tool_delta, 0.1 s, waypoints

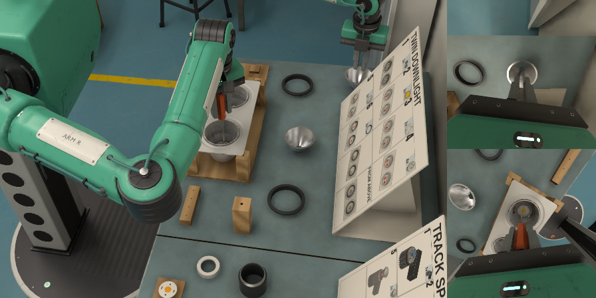R -64 922 958, 1 100 -1, -89 0 -45, 25. L 300 987 1173, 0 100 0, 93 0 -36, 9. Base. Camera 1868, -5 74 67, 100 6 0

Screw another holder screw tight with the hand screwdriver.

R500500504499500539475 L500500500500500500501 B500500500
